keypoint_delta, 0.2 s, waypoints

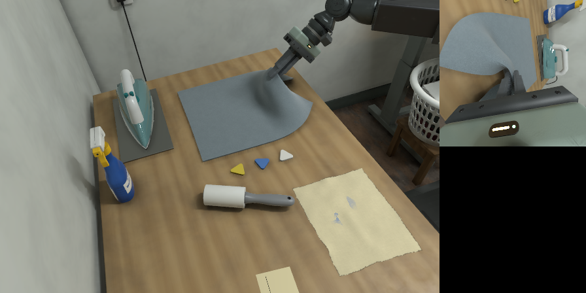R 113 608 855, -71 67 -23, -64 -74 -20, 9. Camera 709, -7 73 68, 100 10 0

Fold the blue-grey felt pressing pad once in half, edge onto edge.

R410486470490491498497496500
